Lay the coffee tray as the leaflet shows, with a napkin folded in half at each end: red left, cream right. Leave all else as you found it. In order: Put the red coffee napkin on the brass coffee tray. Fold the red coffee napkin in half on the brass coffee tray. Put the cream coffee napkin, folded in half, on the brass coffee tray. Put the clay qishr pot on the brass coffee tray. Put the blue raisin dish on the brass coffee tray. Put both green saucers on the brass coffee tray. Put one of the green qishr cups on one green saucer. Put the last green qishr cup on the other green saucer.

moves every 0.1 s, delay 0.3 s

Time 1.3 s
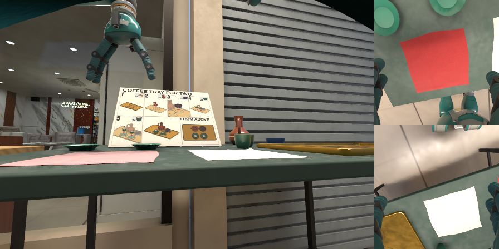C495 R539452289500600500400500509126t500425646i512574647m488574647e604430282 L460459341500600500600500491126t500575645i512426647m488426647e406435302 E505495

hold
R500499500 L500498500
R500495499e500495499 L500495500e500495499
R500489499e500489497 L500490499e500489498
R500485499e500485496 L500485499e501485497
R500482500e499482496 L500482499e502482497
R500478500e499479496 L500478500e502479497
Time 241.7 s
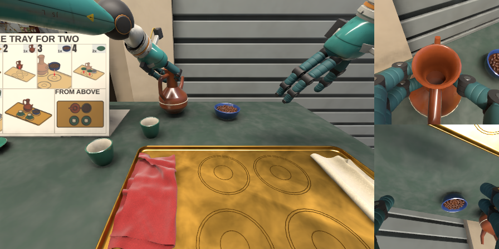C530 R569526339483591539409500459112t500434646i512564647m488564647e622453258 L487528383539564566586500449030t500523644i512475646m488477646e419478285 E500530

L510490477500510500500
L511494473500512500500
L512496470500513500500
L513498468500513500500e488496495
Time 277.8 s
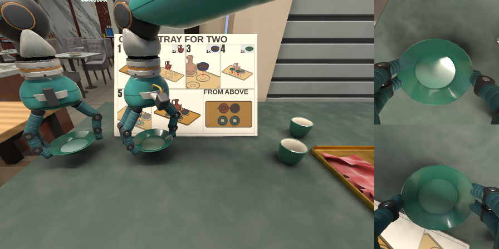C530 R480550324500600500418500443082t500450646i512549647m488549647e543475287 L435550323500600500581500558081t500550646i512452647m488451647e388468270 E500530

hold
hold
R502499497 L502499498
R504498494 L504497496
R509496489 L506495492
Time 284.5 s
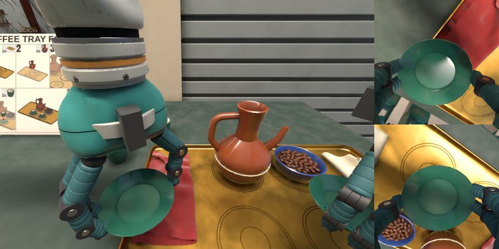C530 R552542278500600499418500443082t500450646i512548647m488549647e620458261 L485542282500600499581500558081t500550646i512452647m488451647e411468284 E500530

B499494500
B499497500
hold
hold
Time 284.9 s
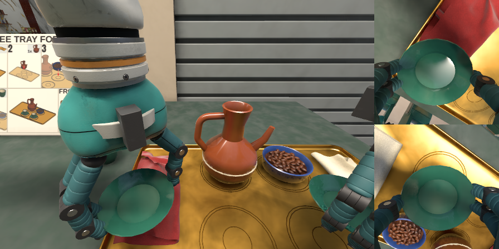C530 R552542278500600499418500443082t500450646i512548647m488549647e619458261 L484542282500600499581500558081t500550646i512452647m488451647e411468284 E500530

hold
hold
hold
hold
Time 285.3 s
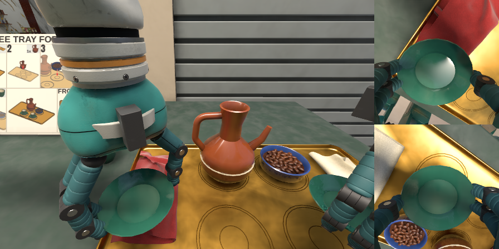C530 R552542278500600499418500443082t500450646i512548647m488549647e620458261 L485542282500600499581500558081t500550646i512452647m488451647e412468284 E500530

hold
R500503500
R499507499
R499513497
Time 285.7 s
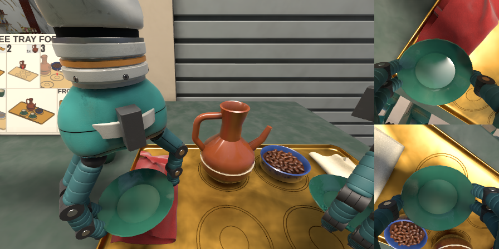C530 R552542278500600499418500443082t500450646i512548647m488549647e620458261 L485542282500600499581500558081t500550646i512452647m488451647e411468284 E500530

R498517497
R497519497
R498519497501500500500
R499517498
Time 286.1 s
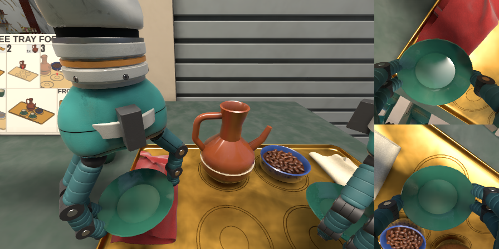C530 R551546277500600499418500443082t500450646i512548647m488549647e619460262 L485542282500600499581500558081t500550646i512452647m488451647e411468284 E500530

R499515499
R500511500
R500508500
R500505500
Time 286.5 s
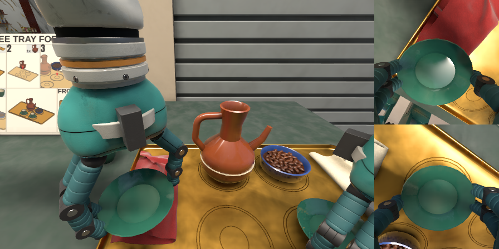C530 R551554277500600500418500443082t500450646i512548647m488549647e618465263 L485542282500600499581500558081t500550646i512452647m488451647e411468284 E500530

hold
hold
hold
R500501500t500506500i500495500m500495500
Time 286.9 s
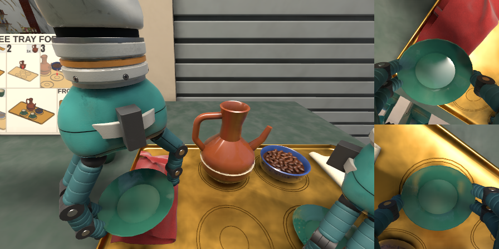C530 R550557276500600500418500443082t500450646i512548647m488549647e617468264 L485542282500600499581500558081t500550646i512452647m488451647e411468284 E500530

Rt500499500i500500501m500500501
Rt500498500i500502500m500502500
Rt500497500i500503500m500503500
Rt500497500i500504500m500504500
Rt500493500i500508500m500507500
hold
Rt500496500
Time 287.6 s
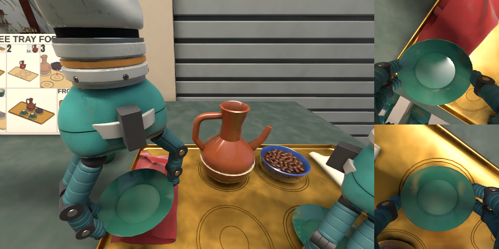C530 R550558276500600500418500443087t500447646i512551647m488551647e617468264 L485542282500600499581500558081t500550646i512452647m488451647e411468284 E500530

hold
hold
Rt500497500i500503500m500504500
hold
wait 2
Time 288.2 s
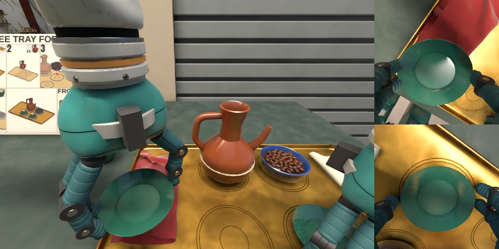C530 R550558276500600500418500443100t500441646i512558647m488558647e617468264 L485542282500600499581500558081t500550646i512452647m488451647e411468284 E500530

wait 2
R501496500 L501500500
R501492500t500499500i500501500 L502500500
R501486500 L505500500
R501482500t500500499m500499500 L508500500
R505479502t500501500 L512500499
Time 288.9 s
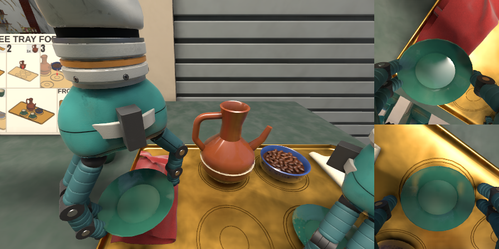C530 R551557276500600500418500443105t500439646i512560647m488561647e618468264 L485542282500600499581500558081t500550646i512452647m488451647e412468284 E500530

R509479502t500503500i500497500m500497500 L517501497501501500500
R513480502t500504501i500498500m500498500 L523503497
R517481502t500503500m500498500 L527504497
R519481502t500499500m500500499 L529504496
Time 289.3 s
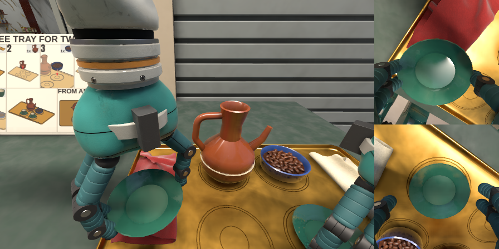C530 R552549277500600500418500443105t500438645i512561647m488560647e619463262 L488542281500600499581500558081t500550646i512452647m488451647e415469285 E500530

R519481503t500503500i500497500m500497500 L530503496
R519482503t500501500i500498500 L529504497
R518483504t500504500i500496500m500495500 L526505498
R516485504i500496500m500495500 L521507497
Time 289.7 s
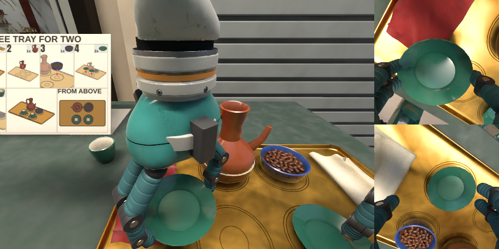C530 R559541278500600500418500443100t500441646i512559647m488558647e625456254 L499544280500600500582500557081t500550646i512452647m488451647e427471288 E500530

R515487505t500507500i500492500m500495500 L517510497
R514489505t500508500i500496500m500495500 L514512498
R512491504t500508500i500496500m500495500 L511512498
R508494503t500500499i500496500m500495500 L508509498
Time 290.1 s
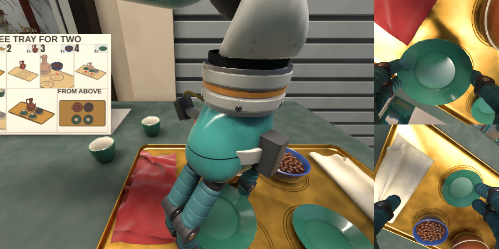C530 R567533279500600500418500443094t500444646i512556647m488554647e629451246 L511546279500600500582500557081t500550646i512452647m488451647e438474289 E500530

R505496502t500499500m500496500 L505506499
Rt500499500i500496500
Rt500503500 L501500500
Rt500503500i500498500m500497500
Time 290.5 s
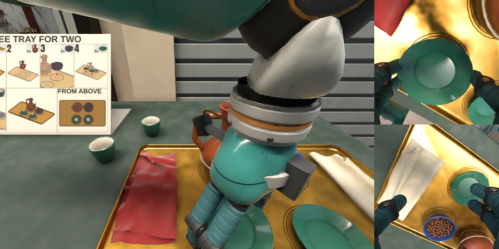C530 R572529281500600500418500443081t500452646i512550647m488549647e631448241 L516551278500600500582500557081t500550646i512452647m488451647e444477288 E500530

Rt500508500i500494500m500493500
Rt500501500i500499500m500498500 L500500500
Rt500506500i500495500m500496500 L499502500
Rt500498500i500502500m500504500 L499505500
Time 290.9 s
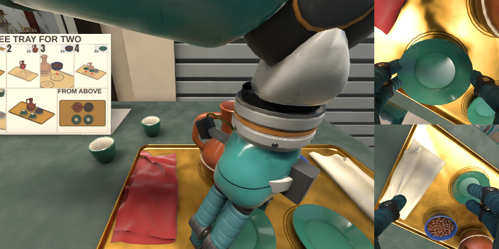C530 R572529281500600500418500443078t500452646i512547647m488546647e631448240 L517552278500600500582500557081t500550646i512452647m488451647e444478288 E500530

Rt500498500 L500508499
L501510498
L501510499
L501508500
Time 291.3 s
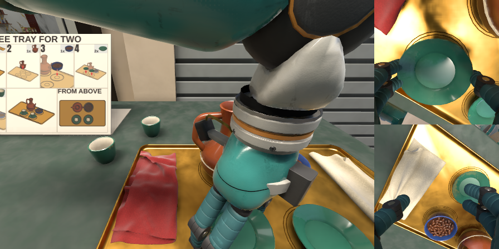C530 R572529281500600500418500443069t500456646i512543647m488542647e631448240 L517553278500600500582500557081t500550646i512452647m488451647e444479288 E500530

L500505500
L500503500
hold
hold
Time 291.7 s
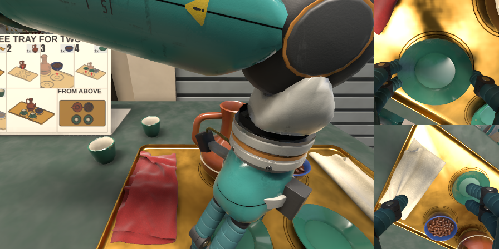C530 R572529281500600500418500443075t500453646i512545647m488546647e631448240 L517557277500600500582500557081t500550646i512452647m488451647e445481288 E500530

Lt500494500i500505500m500505500
Lt500499500i500500501m500500501
Lt500502500i500498500m500498500
Lt500503500i500497500m500497500
Lt500503500i500496500m500496500
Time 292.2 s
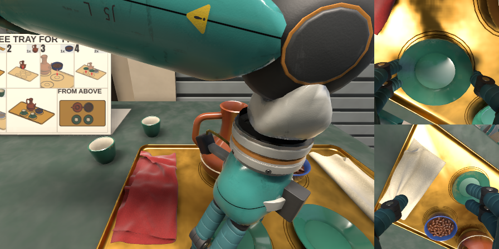C530 R572529281500600500418500443075t500453646i512546647m488546647e631448240 L517558277500600500582500557082t500550646i512452647m488451647e445481287 E500530

Lt500507500i500492500m500492500
Li500490500m500491500
Lt500504500i500491500m500492500
Li500493499m500495499
Lm500497499
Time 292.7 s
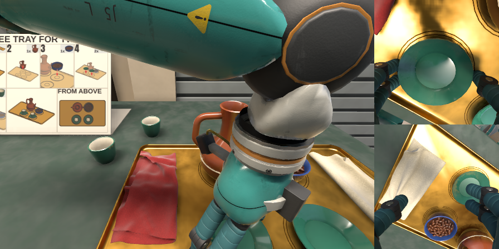C530 R572529281500600500418500443075t500453646i512546647m488546647e631448240 L517558277500600500582500557094t500556646i512446647m488445647e445481287 E500530

Lt500504500i500495499m500495499
Li500499500m500497500
Li500501500m500500501
hold
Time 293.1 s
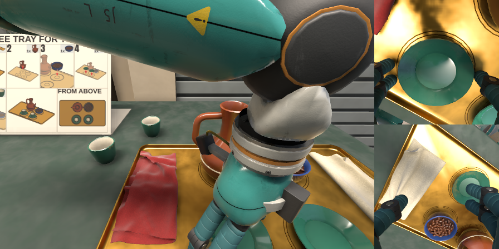C530 R572529281500600500418500443075t500453646i512546647m488546647e631448240 L517558277500600500582500557103t500559646i512438646m488439646e445482287 E500530

hold
Lm500502500
Lm500502500
Lm500503500
hold
L500499500
R501499500 L500496500
R502499499 L500491500m500499500
R503498499 L499486500
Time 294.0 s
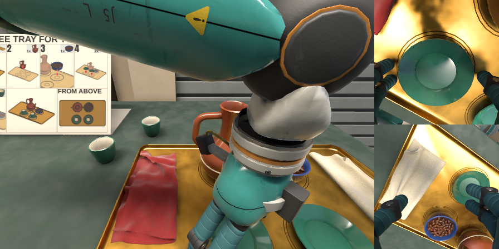C530 R572529281500600500418500443075t500453646i512546647m488546647e631448240 L517558277500600500582500557107t500563646i512438646m488440647e445482287 E500530

R506498499t500499500i500501500m500501500 L497482500
R509497499500501500500 L492478500
R512496498500504500500t500497500i500503500m500503500 L487476501t500498500i500503501m500501500
R515495497500506500500 L481476503t500494501i500506501m500505501
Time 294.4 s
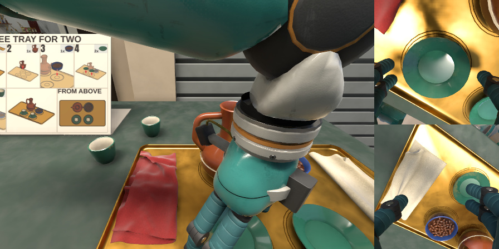C530 R573528281500600500418500443075t500453646i512546647m488546647e631448239 L517553277500600500582500557107t500563646i512438646m488439647e445479288 E500530

R517495497500508500500t500495500i500505500m500505500 L475478505t500499500i500502500m500501500
R518494497500509500500 L469481507t500495501i500504501m500504501e468483499
R519495497500510500500t500494500i500506500m500506500 L464486510t500500499i500502499m500502499e463485496
R520495496500511500500 L461491513t500499500i500502500m500501500e460490493
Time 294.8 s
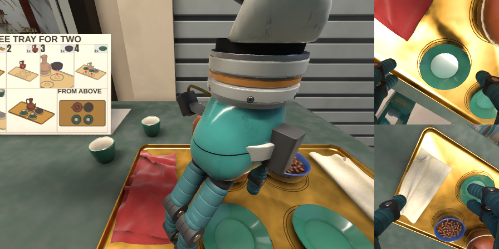C530 R579526280500600500414500448080t500451646i512548647m488548647e633446234 L510543278500600501582499557101t500560646i512442647m488441647e438473289 E500530

R520496496499512500500t500494500i500507500m500506500 L459495515t500495500i500505500m500504500e459493490
R520497497499512500500t500495500m500505500 L458497516t500498500i500501500m500499500e459493487
R520497497500511500500t500494500i500506500m500506500 L458498518t500497500i500503500m500503500
R519496497500511500500t500494500i500505500m500506500 L460498519
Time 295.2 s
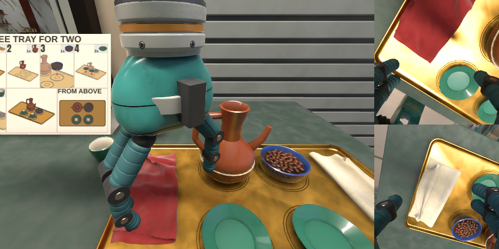C530 R588524278500600500407500463092t500445646i512554647m488554647e635444225 L494537283500600500582499557098t500558646i512444647m488443647e422467287 E500530

R517497497500511499500t500494500i500506500m500506500 L463499522t500497500i500502500m500504500
R515497497500509499500t500495500i500505500m500505500 L467500526t500500499m500501500
R513498498500508500500t500495500i500506500m500505500 L471502528t500496500i500505500m500503500
R511498498500507500500t500496500m500504500 L475502530t500501500i500501500m500500499
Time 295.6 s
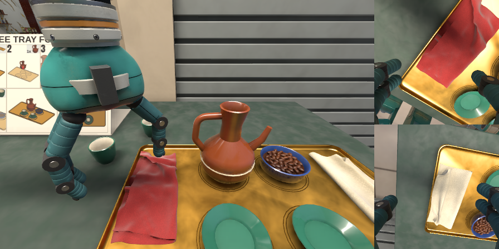C530 R597522277500600500402500480105t500438646i512560647m488561647e636443218 L475536291500600500582500557092t500555646i512447647m488446647e404464281 E500530

R509499498500506500500t500494500i500506500m500506500 L478501532t500496500i500504500m500504500
R509499498500506500500 L479501533t500498500i500501500m500502500
R508499498500505500500t500495500i500504500m500504500 L481502531t500497500i500503500m500503500
R507499498500505500500m500502500 L483502527t500493500i500507500m500506500
